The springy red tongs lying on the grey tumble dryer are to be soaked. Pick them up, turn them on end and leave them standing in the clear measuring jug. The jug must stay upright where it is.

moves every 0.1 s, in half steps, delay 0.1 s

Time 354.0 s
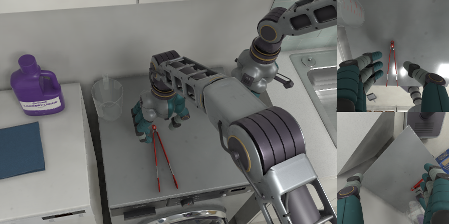C557 R588745423500600500445500417202t500381732i537616735m500616735r463616735e645578368 L516776408500600500597500523070t500551732i537453735m500453735r463453735e556633318

hold
hold
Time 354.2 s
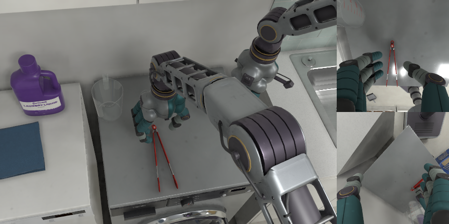C557 R588745423500600500445500417202t500381732i537616735m500616735r463616735e645578368 L516775408500600500597500523070t500551732i537453735m500453735r463453735e556633318

hold
L500494497
L502492496
hold
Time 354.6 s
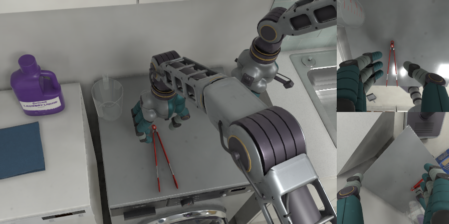C557 R588745423500600500445500417202t500381732i537616735m500616735r463616735e645578368 L516775408500600500597499523070t500551732i537453735m500453735r463453735e556633318

hold
hold
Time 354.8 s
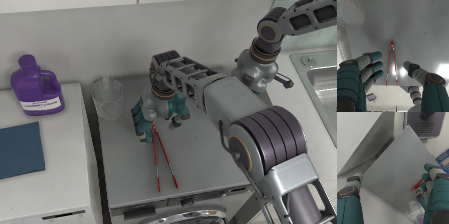C557 R588745423500600500445500417202t500381732i537616735m500616735r463616735e645578368 L517775408500600500597499523070t500551732i537453735m500453735r463453735e556632318

L499504496t500498500i500502500m500502500r500502500
L498510497t500495500i500505500m500505500r500505500
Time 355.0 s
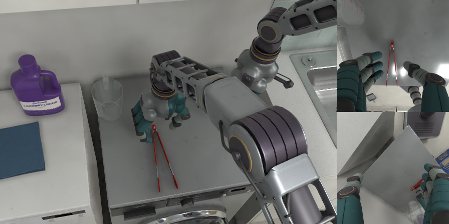C557 R588745423500600500445500417202t500381732i537616735m500616735r463616735e645578368 L517775408500600500597500523070t500551732i537453735m500453735r463453735e556632318

L499518498
L497520500t500499500i500501500m500501500r500501500
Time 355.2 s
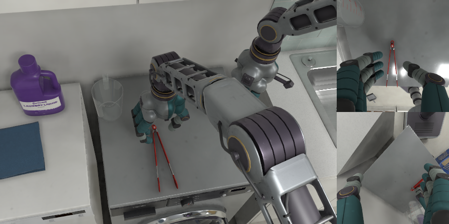C557 R588745423500600500445500417202t500381732i537616735m500616735r463616735e645578368 L516777408501600500597499523065t500549732i537455735m500455735r463455735e556633318

L500524497t500494499i500503499m500503499r500503499
L499528496t500498500i500501500m500501500r500501500
